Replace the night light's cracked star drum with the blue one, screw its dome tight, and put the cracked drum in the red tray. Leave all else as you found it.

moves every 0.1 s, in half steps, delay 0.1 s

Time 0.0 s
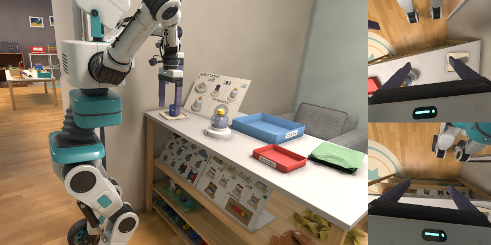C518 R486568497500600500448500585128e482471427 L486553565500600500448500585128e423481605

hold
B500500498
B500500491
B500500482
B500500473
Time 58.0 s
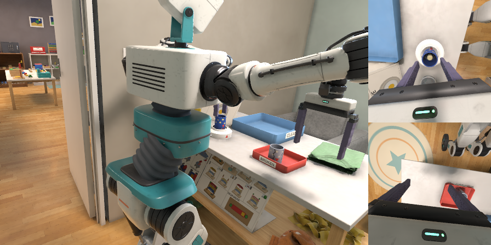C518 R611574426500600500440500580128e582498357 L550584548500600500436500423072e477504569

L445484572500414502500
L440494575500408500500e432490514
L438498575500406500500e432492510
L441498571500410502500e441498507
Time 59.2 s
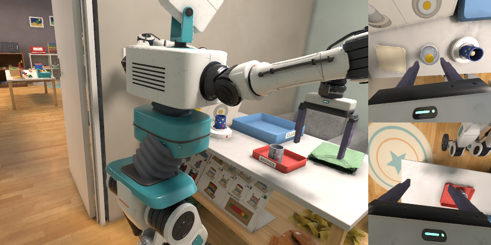C518 R611574426500600500440500580128e582498357 L523577581500600499566500425072e449502574

hold
L498506500500488500500
L498514500500474500500
L498530500500464500500
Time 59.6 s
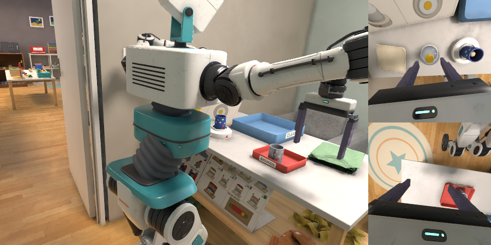C518 R611574426500600500440500580128e582498357 L523577581500600500569500428072e449502574

L500544500500462500500
L500548502500474500500
L500544500500488500500
L500530500
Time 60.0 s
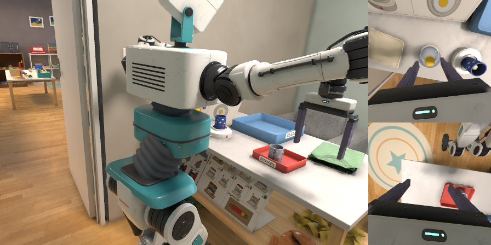C518 R611574426500600500440500580128e582498357 L523586581500600500585500447072e450505574

L500516500500500498460
L500506500500500498460
L500502500500500500460
hold
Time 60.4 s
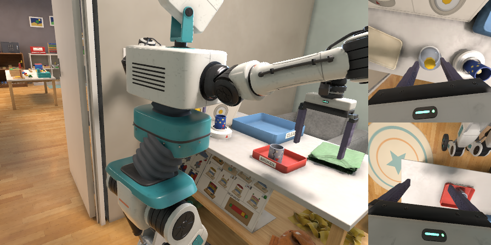C518 R611574426500600500440500580128e582498357 L523591581500600500586500448072e450506575

hold
hold
hold
L500500500500500500460
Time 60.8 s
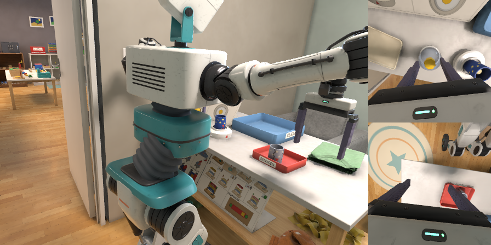C518 R611574426500600500440500580128e582498357 L523591581500600500586500448059e450506575

L500500500500500500462
hold
hold
hold
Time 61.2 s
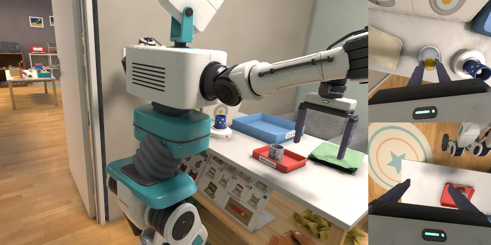C518 R611574426500600500440500580128e582498357 L523591581500600500586500448036e450506575

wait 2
L500492500
L500478500
L500454500e497474494
L500430500500498500500
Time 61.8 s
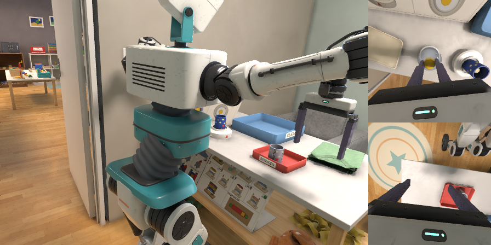C518 R611574426500600500440500580128e582498357 L523588581500600500585500448036e449506575

L504414497500494500500
L507408489500488502500
L522420472500470502500
L536440454500448500500
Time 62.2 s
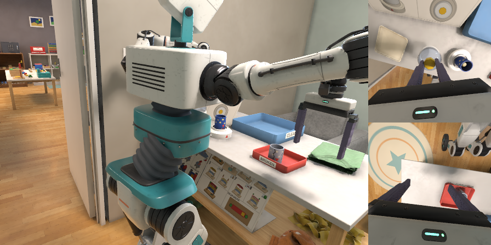C518 R611574426500600500440500580128e582498357 L524568580500600500590500455036e449498573

L550464438500428500500
L560480427500414500500e559462477
L564490421500408500500e568460470
L565494419500408500500e569466466
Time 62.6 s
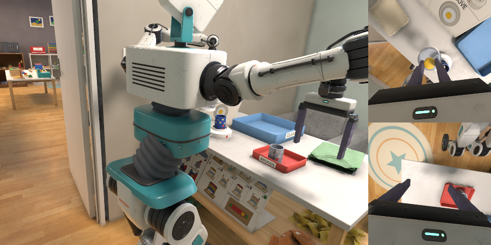C518 R611574426500600500440500580128e582498357 L536561565500600500599500512036e459490569

L560498423498414500500e565472466
L553498432498424498500
L538498452500446498500
L522498472500468500500
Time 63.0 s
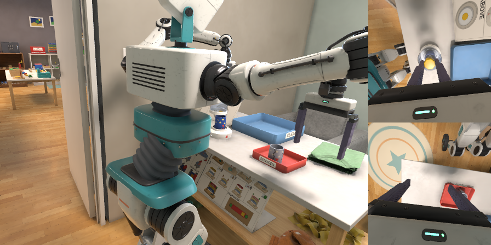C518 R611574426500600500440500580128e582498357 L549560549500600500574500567036e474483561

L512498487498484500500
L504500497500494500500
L500500498500498500500
hold
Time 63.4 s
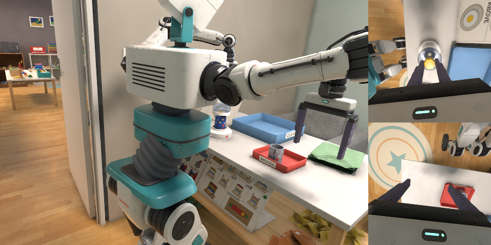C518 R611574426500600500440500580128e582498357 L551560547500600500566500575036e478482558

hold
hold
L500510498
L502524498
L502544498
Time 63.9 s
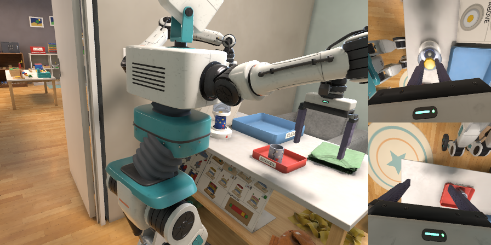C518 R611574426500600500440500580128e582498357 L551561546500600500566500575036e478482558

L504558499500500498500
L502562498
L500554500
L500540500
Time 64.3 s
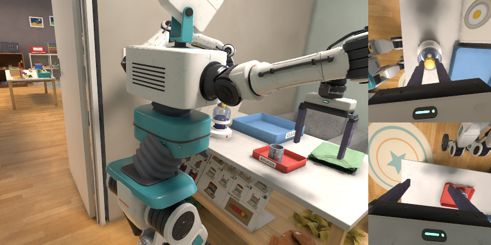C518 R611574426500600500440500580128e582498357 L552571546500600500566500575036e480486560

L500528500
L500516500
L500508500
L500504500
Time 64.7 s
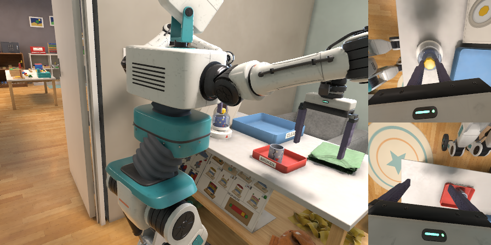C518 R611574426500600500440500580128e582498357 L552580546500600500566500575036e482489561

hold
hold
L502502496500522500500
L502502496500546498500
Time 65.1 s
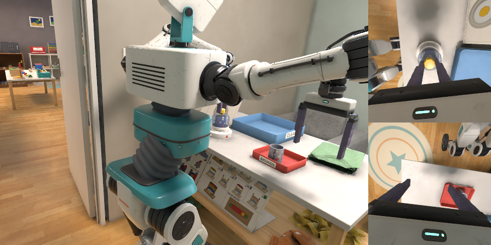C518 R611574426500600500440500580128e582498357 L551580546500600500566500575036e482489561

L502504498500572498500
L502504498500592500500
L502504498500600498500
L502504498500602498500e499516508
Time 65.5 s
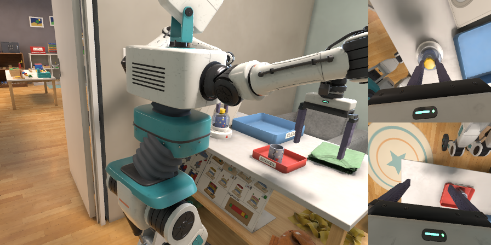C518 R611574426500600500440500580128e582498357 L551580546500600500595500533036e481493563

L502504498500604498500
L502504498500604500500
L502504498498602500500
L502504498498602500500
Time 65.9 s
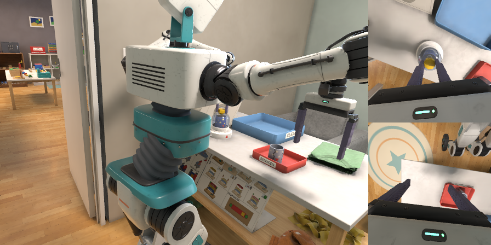C518 R611574426500600500440500580128e582498357 L551580546500600500590500456036e481497565

L502504498500602500500
L502504498498602500500e500510504
L502504498498602500500
L502504498500602500500
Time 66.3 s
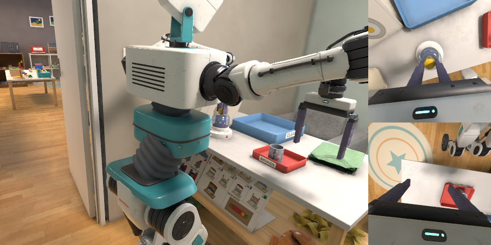C518 R611574426500600500440500580128e582498357 L551580546500600500542500409036e481500566

L502504498498604500500
L502504498498604500500
L502504496498602500500
L502504496498602500500
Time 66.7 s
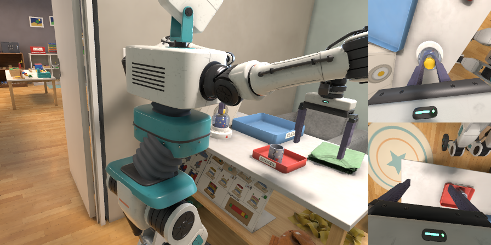C518 R611574426500600500440500580128e582498357 L551580546500600500466500406036e480503568

L502504496498602500500e500508502
L502504496498602500500
L502504496498604500500
L502504496498604500500
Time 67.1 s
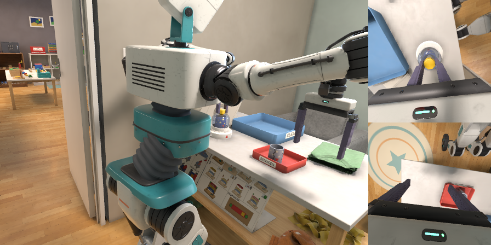C518 R611574426500600500440500580128e582498357 L551581546500600501406500466036e480506568

L502504496500602500500
L502504496500602500500
L502504496498602502500
L502504498500602502500e502506500
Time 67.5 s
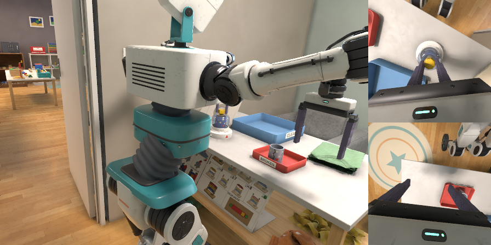C518 R611574426500600500440500580128e582498357 L551581546500600501410500543036e480509569

L500504498500604500500
L500504498500600500500
L502504498500580500500
L502504498500558500500
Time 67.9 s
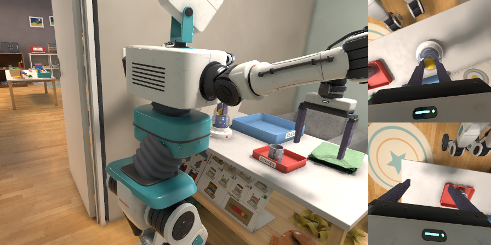C518 R611574426500600500440500580128e582498357 L552581546500600500457500590036e480511570

L502502498500532500500
hold
hold
L500500500
